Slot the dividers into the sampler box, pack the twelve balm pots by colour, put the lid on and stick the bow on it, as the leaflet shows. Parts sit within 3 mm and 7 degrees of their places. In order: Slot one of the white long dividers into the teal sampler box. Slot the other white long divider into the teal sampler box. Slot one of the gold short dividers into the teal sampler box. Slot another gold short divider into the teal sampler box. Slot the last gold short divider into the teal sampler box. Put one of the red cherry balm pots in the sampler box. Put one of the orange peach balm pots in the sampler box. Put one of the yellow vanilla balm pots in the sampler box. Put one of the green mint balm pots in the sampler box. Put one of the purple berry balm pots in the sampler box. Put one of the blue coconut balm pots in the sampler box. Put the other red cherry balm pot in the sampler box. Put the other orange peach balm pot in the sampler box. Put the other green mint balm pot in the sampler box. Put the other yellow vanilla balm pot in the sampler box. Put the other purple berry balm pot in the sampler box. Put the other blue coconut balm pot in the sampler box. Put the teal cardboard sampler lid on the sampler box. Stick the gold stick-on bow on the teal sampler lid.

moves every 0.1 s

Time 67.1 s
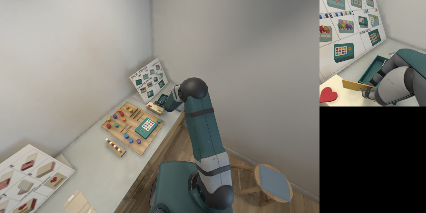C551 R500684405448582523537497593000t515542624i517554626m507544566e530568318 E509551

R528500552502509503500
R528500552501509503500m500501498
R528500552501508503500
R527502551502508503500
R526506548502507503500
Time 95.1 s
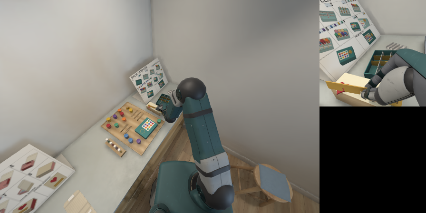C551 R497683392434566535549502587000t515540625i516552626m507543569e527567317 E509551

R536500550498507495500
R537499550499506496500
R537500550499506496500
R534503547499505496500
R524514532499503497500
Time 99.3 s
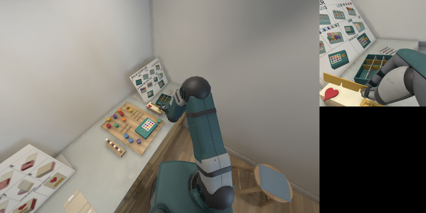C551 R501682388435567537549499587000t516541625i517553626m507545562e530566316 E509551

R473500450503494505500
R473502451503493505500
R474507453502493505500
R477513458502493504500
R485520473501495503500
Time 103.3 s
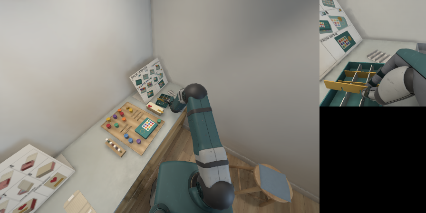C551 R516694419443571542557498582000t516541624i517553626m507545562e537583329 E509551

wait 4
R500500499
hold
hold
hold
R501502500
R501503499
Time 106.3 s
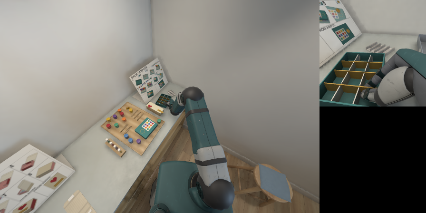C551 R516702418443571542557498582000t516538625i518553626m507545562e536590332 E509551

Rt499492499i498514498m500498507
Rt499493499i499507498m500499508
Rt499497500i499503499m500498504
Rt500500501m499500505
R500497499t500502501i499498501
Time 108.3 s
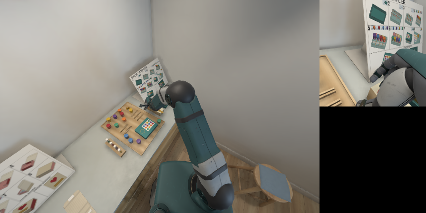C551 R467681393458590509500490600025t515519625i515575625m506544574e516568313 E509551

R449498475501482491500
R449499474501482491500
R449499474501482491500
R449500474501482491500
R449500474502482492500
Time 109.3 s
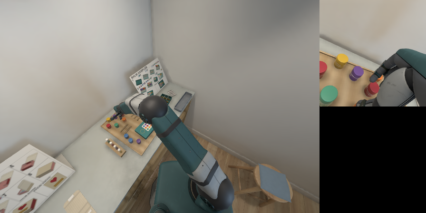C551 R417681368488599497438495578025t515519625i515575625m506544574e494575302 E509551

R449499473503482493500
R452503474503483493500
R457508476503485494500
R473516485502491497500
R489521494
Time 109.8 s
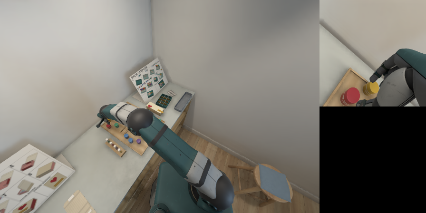C551 R396684357501600500419501559025t515519625i515575625m506544574e483587299 E509551

R499516499
hold
hold
hold
R501507500500500500500
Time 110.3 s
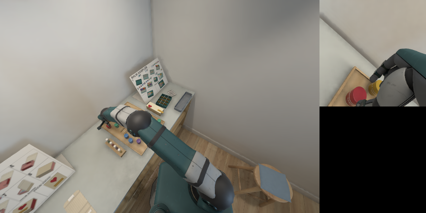C551 R395688357500600500419500558025t515519625i515575625m506544574e482590299 E509551

R501514499
R500516499
R499512500t500506500i500496500
R500508500
R501504500t500506500i500496500
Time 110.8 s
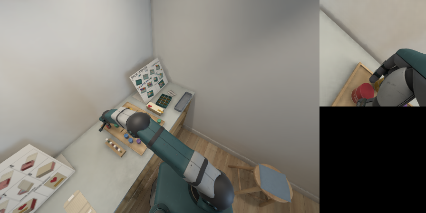C551 R395695357500600500419500558020t515523625i515573625m506543574e481594300 E509551

R500501500t500505500i500496500
Rt500505500i500496500
R500500500i500496500
Rt500502499i500498500
R500497500t500506498i501494499m500500497
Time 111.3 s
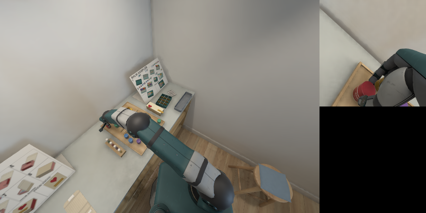C551 R395695357500600500419500558016t515527625i515571626m506543574e481594300 E509551

R500485500
R502470501t500507499i501492499m500500497
R511462506500502500500m500500497
R522464513500504500500m500500497
R534477522500506500500m500500497
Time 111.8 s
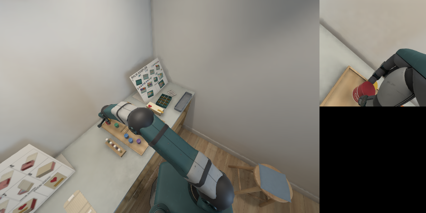C551 R399682359500600500420499561015t515527625i516570626m506543569e485584299 E509551

R543491528500507499500m501500497
R547499531500508499500
R548501532500509500500t501507498m500501498
R548500532500509500500
R549500532500509500500
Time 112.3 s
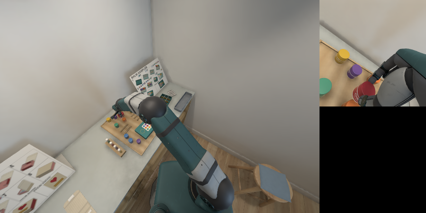C551 R422679374499600500430499571015t515527624i516570626m506544565e496576305 E509551

R549500533500509499500
R549500533499510499500
R549499533500510500500
R549499532500510500500
R549499532500509500500
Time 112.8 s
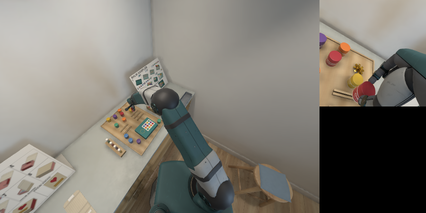C551 R446679390499600500443500582015t515527624i516570626m506544565e506573311 E509551

R549500532500509499500
R550500533500509500500
R549500533500510500500
R549499532500509500500
R549499532500509500500
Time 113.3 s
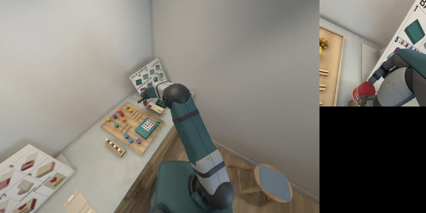C551 R471679406500600500458500591015t515527624i516570626m506544565e516574317 E509551

R549499532500509500500
R549500532500509500500
R547502530501508500500
R543507527501508500500
R529515517500505500500
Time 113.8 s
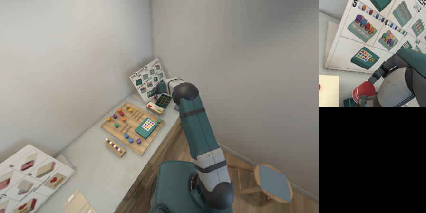C551 R492680419500600500471500596015t515527624i516570626m506544565e526578324 E509551

R513520507
R503515501
hold
hold
hold
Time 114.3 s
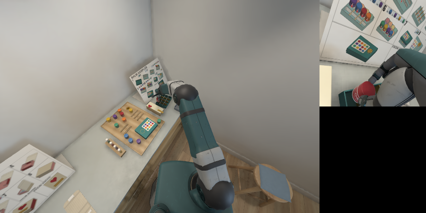C551 R497686422500600500474500597015t515527624i516570626m506544565e527582326 E509551

R500502498501499500500
R500504496
R501508496
R501512499
R500515500
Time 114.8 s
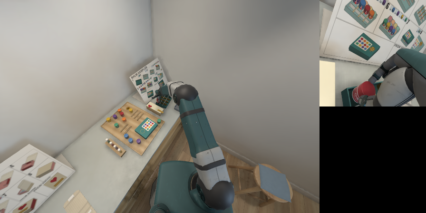C551 R497689421500600501473499596015t515527624i516570626m506544565e527583327 E509551

R500515500
R500514500
R500514500
R500510500
hold
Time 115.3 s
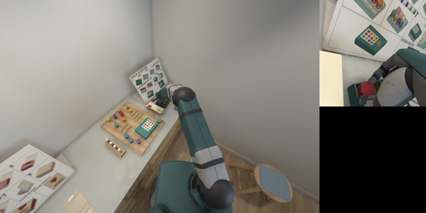C551 R497696421500600501473499596015t515527624i516570626m506544565e526587328 E509551

R501500499
hold
Rt501506499i500493498m500500499
hold
R501500499t501505499i500495498
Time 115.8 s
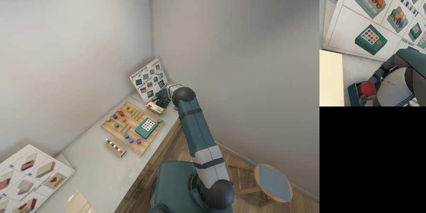C551 R498696421500600501473499596015t516527624i515569625m506544565e527587329 E509551

Rt500502500i501499500
Rt500499500i501502501m500500501
Rt500497500i501503501
Rt499496500i500504500
Rt500497500
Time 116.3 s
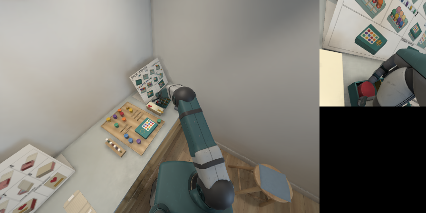C551 R498696421500600501473499596019t516524625i516572626m506544565e527587328 E509551

hold
Rt500498500i500499500m500499503
R500498500m500499505
R500486500m500500506
R499473499t500497500i500502500m500500505
R491463494500498500500m500500504
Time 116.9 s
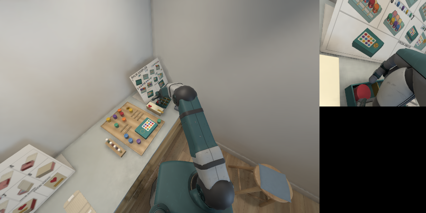C551 R498691421500600501473499596022t515521625i516573626m506544571e527584327 E509551

R480464486500496500500m500500502
R467477477500493499500m500500502
R458491470500491499500m500500501
R451499467500489499500
R448500467500489499500
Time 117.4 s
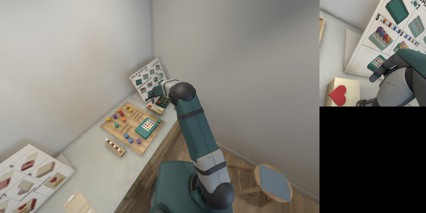C551 R481681409501600501461499592025t515519625i516575626m506543574e520574319 E509551

R449500467500490500500
R450500467499490500500
R449500466500489499500
R449500465500489499500
R449500465500489500500
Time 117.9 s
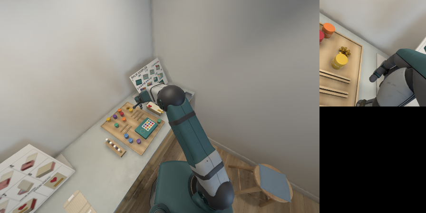C551 R455681393502600502444500583025t515519625i516575626m506543574e510572313 E509551

R449499465500490500500
R449500466500489500500
R450501466500489500500
R453504468500490500500
R459508472500492500500
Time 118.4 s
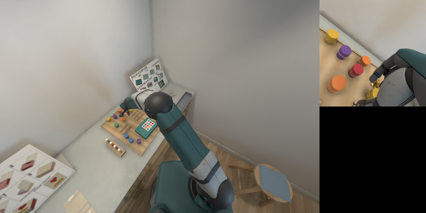C551 R431682377502600503430500571025t515519625i516575626m506543574e499574306 E509551

R474516482500495500500
R490521492
R498515498
R500506499
hold
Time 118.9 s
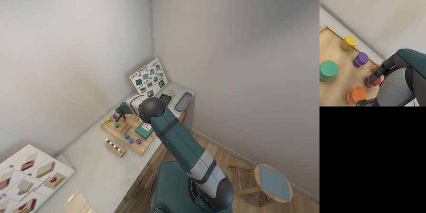C551 R424688372502600503427500568025t515519625i516575626m506543574e494579306 E509551

hold
R500506500
R500513500
R500515500
R500513500t500505500i500494500
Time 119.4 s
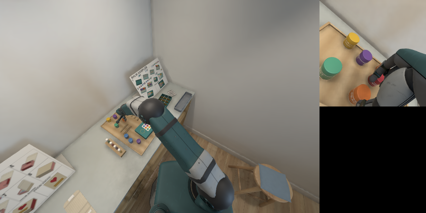C551 R424693372502600502427500568025t515519625i516575626m506543574e493582307 E509551

R500508500
R500505499t500505500i500494500
Rt500505500i500494500
Ri500494500
Rt500501500i500498500
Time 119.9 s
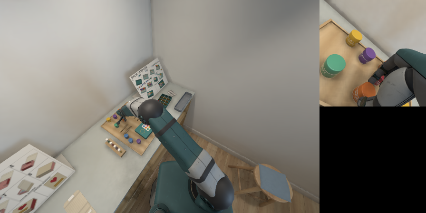C551 R424695372502600503427500568017t515525625i516569626m506543574e493583307 E509551

Rt500504499i500495498m500500499
R501497500t500507498i500493498m500500497
R501484500
R502470501t500508498i501492498m500500497
R510462507500502500500m500500497
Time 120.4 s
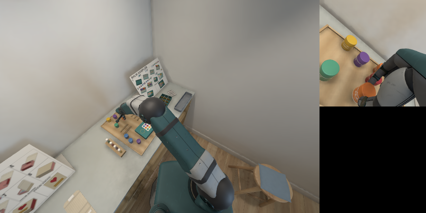C551 R424687372502600503427500568015t515525624i515567625m506544571e494579306 E509551

R520464515500504500500m500500497
R532477524500506500500
R540491531500508499500m500500497
R544500533499509499500
R546501534500510500500
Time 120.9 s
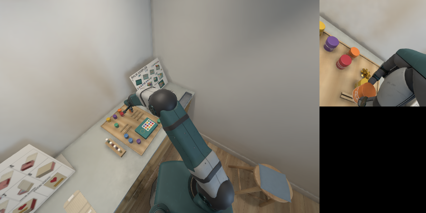C551 R442679385503600502436500577015t515525624i515567625m506544567e503572308 E509551

R546500534500510500500m500501498
R547499535500509500500
R547499536500509500500
R548500536500509500500
R548500535500509500500
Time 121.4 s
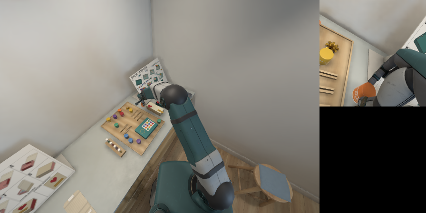C551 R466679403503600502450500587016t515525624i515567625m506545565e513573316 E509551

R547500535500509500500
R547500535500509500500
R546500535500509500500
R546500534501509500500
R546500534501508500500
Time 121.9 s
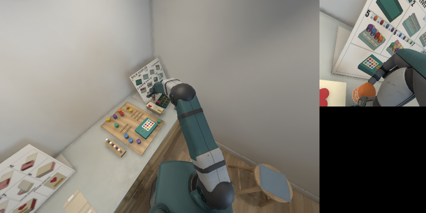C551 R489679420503600501465500594016t515525624i515567625m506545565e523578323 E509551

R545502533500508500500
R541506530500507500500
R527515519
R511520507501502500500
R501515501
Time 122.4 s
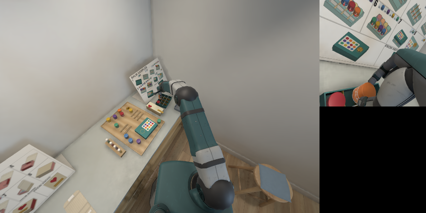C551 R502686430503600501473500596016t515525624i515567625m506545565e529587329 E509551

hold
R501500500
hold
hold
R499501499500499499500
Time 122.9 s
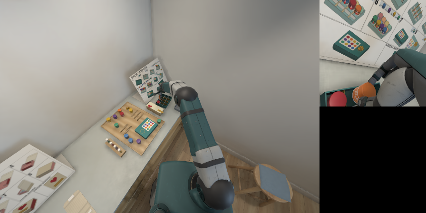C551 R502686430503600501473500596016t515525624i515567625m506545565e529587329 E509551

R498504499
R498509499500499499500
R499513500
R500514500500500500500
R500513500
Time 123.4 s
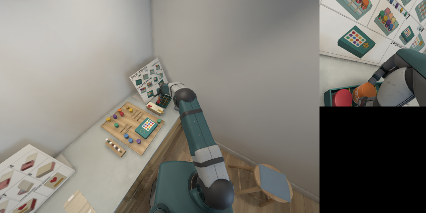C551 R501691430504600501471500596016t515525624i515567625m506545565e528590330 E509551

R500514499
R500514500
R500510500
hold
hold
Rt501506499i501495499
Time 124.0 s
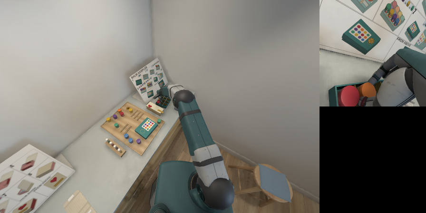C551 R501696430504600501471500596016t515525624i516567625m506545565e528594331 E509551

Rt500502500i500498500
Rt500499500i500501500
Rt500497500i500503500
Rt500497500i500504500
Ri500503500
hold
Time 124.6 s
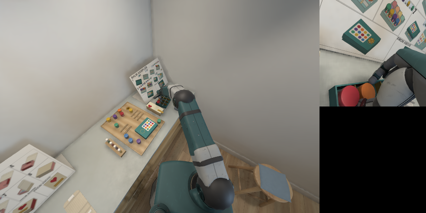C551 R501696430504600501471500596021t515521624i515570625m506545565e528594331 E509551

Ri500501500
R501498500i500501500
R501486500
R499473499t500498500i500504500m500500501
R490463495500498500500m500499505
R479464490500496500500m500499507
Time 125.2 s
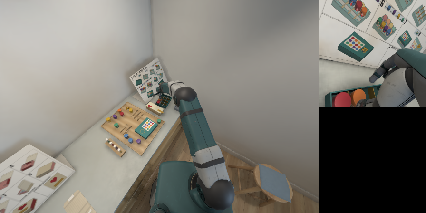C551 R499685428504600501470500595024t515520624i515574625m506544568e528588329 E509551

R465476483500493499500m500499507
R455491477500491499500
R448498474500490499500
R447499473500490500500m500500501
R447500472500490500500
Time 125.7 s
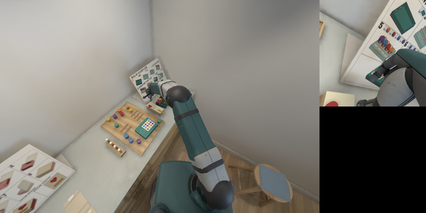C551 R475681417505600503455500589025t515519624i515575625m506543574e519581323 E509551

R447500473500490500500
R446501473500490500500
R447500472500490500500
R447500472500490499500
R447500473500490500500
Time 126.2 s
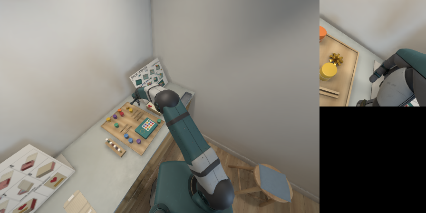C551 R449681404505600504440500580025t515519624i515575625m506543574e507581318 E509551

R450505476500491500500
R457510479501492500500
R473517486500495500500
R489520494
R498515498
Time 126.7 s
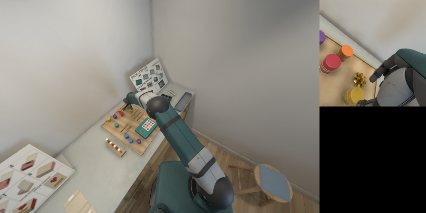C551 R434688397506600504433501574025t515519624i515575625m506543574e499588315 E509551

hold
hold
hold
R501507501
R501513501
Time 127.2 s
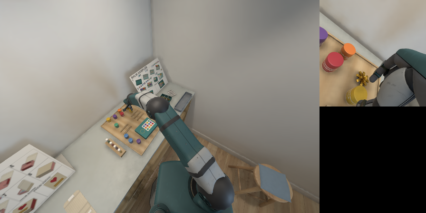C551 R434690397505600504433500574025t515519624i515575625m506543574e499589316 E509551

R501515501
R500513500t501505500i500496500
R500508500
R500504500t500505500i499496500
Rt500504500i500496500
